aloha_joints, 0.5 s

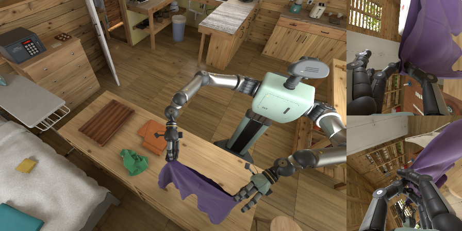R joints 116 53 -109 59 -34 31 -76, 815 -401 542, 76 47 -46, -52 0 -85, 0, tips 0 0 141, 23 -7 142, 0 14 151, -23 -8 141. L joints 107 16 -92 70 -41 -12 129, 814 -62 541, 76 -45 -46, -52 0 -85, 0, tips 0 8 145, 23 -78 145, 0 -9 148, -23 -78 145. Torso joints 847. Base. Camera 1087 -245 1312, -52 -30 -80, -52 86 2
[1.874, 0.276, -1.603, 1.218, -0.722, -0.206, 2.252, 0.00, 0.000, 0.008, 0.145, 0.023, -0.078, 0.145, 0.000, -0.009, 0.148, -0.023, -0.078, 0.145, 2.021, 0.928, -1.910, 1.038, -0.590, 0.542, -1.331, 0.00, 0.000, 0.000, 0.141, 0.023, -0.007, 0.142, 0.000, 0.014, 0.151, -0.023, -0.008, 0.141, 0.847, 0.000, 0.000, 0.000]

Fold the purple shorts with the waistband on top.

[1.841, 0.194, -1.660, 1.031, -0.618, -0.182, 2.156, 0.00, 0.000, -0.016, 0.132, 0.023, -0.078, 0.145, 0.000, 0.028, 0.125, -0.023, -0.078, 0.145, 1.924, 0.822, -1.891, 0.893, -0.482, 0.509, -1.339, 0.00, 0.000, 0.013, 0.133, 0.023, -0.007, 0.142, 0.000, -0.011, 0.140, -0.023, -0.009, 0.141, 0.846, 0.000, 0.000, 0.000]
